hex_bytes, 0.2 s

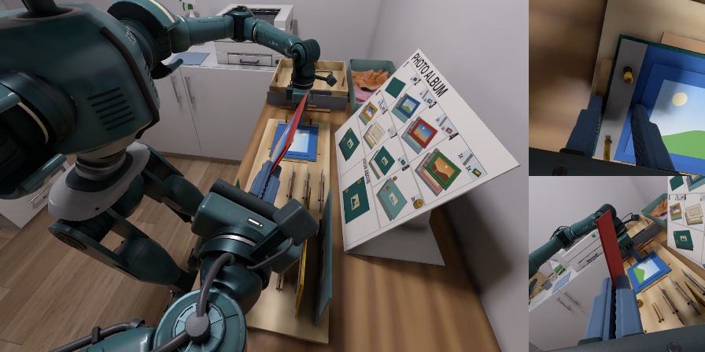R 3 233 238, 25 9 96, 88 40 -26, 2. L 105 435 690, -1 100 0, -19 0 -98, 30. Base. Camera 1316, -1 71 71, 100 2 0

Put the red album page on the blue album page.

8147FE98D77877EAB5FFF7F07FF6F8800800800B19800800800
